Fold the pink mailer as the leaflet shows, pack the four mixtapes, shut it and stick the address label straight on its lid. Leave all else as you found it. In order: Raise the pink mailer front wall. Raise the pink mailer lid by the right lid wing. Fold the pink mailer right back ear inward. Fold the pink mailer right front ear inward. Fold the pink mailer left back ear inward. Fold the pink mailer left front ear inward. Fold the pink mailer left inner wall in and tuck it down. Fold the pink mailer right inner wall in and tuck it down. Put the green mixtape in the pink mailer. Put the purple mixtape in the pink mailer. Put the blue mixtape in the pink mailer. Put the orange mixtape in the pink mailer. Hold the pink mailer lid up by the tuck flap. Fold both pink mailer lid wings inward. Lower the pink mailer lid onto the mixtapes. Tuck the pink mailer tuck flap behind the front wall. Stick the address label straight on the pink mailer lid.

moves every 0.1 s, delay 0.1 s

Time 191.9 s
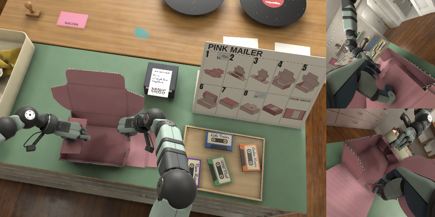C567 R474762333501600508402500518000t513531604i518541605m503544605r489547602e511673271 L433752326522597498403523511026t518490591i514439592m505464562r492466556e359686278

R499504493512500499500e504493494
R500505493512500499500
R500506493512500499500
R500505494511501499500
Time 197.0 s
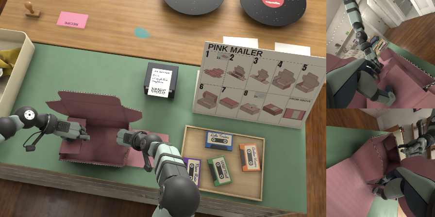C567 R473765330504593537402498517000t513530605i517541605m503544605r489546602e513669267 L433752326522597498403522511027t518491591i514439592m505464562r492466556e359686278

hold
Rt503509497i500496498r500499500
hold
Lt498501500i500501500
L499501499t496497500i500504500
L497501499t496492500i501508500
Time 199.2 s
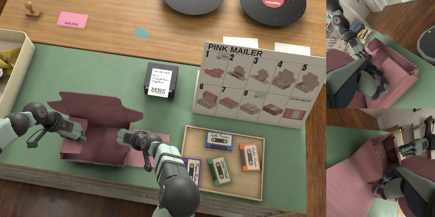C567 R473765330504593537402498517000t514531605i518542605m504543605r489545602e513669267 L427754327481598502403481512003t514471590i515447593m506464563r492466555e376674276

L500501500501500506500
L500501500i499498501
hold
Li500499501
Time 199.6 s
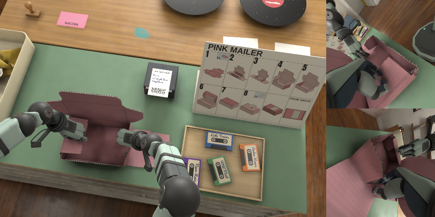C567 R473765330504593537402498517000t513531605i518542605m504543605r489545602e513669267 L427754327476597503404476512003t514471590i515447592m506464563r492466555e380673276

Lt500502500i499498501
L499501500t500505500i499494500
L498502502t500509500i499490500
L497501503t499511501i498485499
L497500502t499510501i498483499
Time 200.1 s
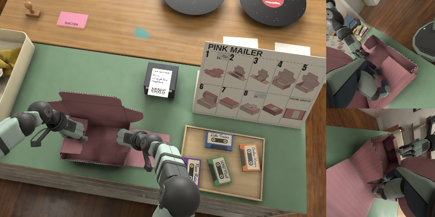C567 R473765330504593537402498517000t514531605i518542605m504543605r489545602e513669267 L426755328476597503404476512014t514479590i514441591m506464563r492466555e380673276

L497499501t497511501i497481498
L496498500t499512503i498480502
L496496500t500512507i499479506
L496494499t500512510i500479509
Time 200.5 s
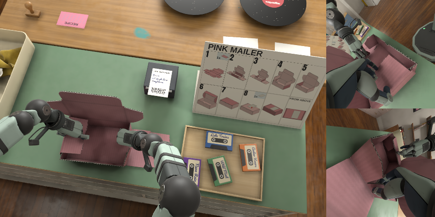C567 R473765330504593537402498517000t514531605i518542605m504543605r489545602e513669267 L425753329476597503404476512040t512493594i511418593m506464563r492466555e379673276

L497494499t501511510i502485507
L497494498t501510506i502501507
L496495499t502509502i501506505
L494497499t500506500i500507504m499499500
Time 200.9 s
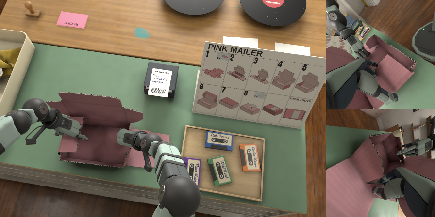C567 R473765330504593537402498517000t514531605i518542605m504543605r489545602e513669267 L424751329476597503404476512059t514507604i513407602m506464563r492466555e378671275

L494498500t499504499
L494499500
L495499500
L495499499
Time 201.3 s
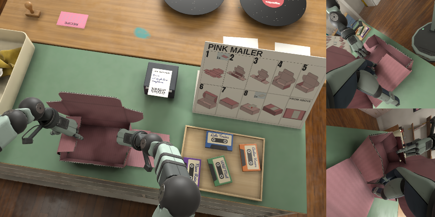C567 R473765330504593537402498517000t514531605i518542605m504543605r489545602e513669267 L421751329476597503404476512061t513511603i513411604m505463563r492466555e377671274

L494498499m500500499
L494498500
L495499500
Lm501500500
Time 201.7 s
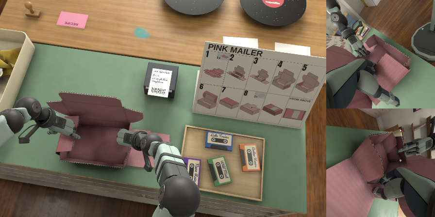C567 R473765330504593537402498517000t514531605i518542605m504543605r489545602e513669267 L419750329476597503404476512061t513511603i513411604m505463562r492466555e376671274

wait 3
Lm500501501
L500500498
hold
hold
Rt500508497 L499499499
hold
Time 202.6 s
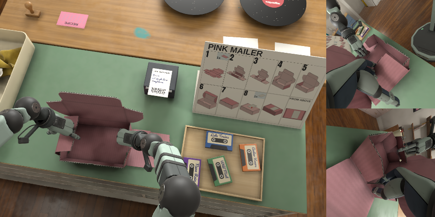C567 R473765330504593537402498517000t514531605i518542605m504543605r489545602e513669267 L419750329476597503404476512061t513511603i513411604m506464563r492466555e376670274

Lm499499500
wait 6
Lm501500500
Li500501500
hold
hold
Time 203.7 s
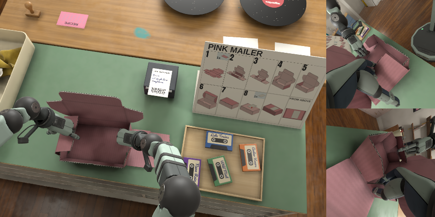C567 R473765330504593537402498517000t513531604i518542605m504543604r489545602e513669267 L419750329476597503404476512061t513511603i513412604m506463562r492466555e375670274

hold
Li500499500
hold
hold
hold
Lm499499501
Li500501500
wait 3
Rt502508498r501498499
Rt502509498m500496498 Lm500501500
R500500499t502515495i499491496m500494497r501497499 L499495499500500498500m500501499
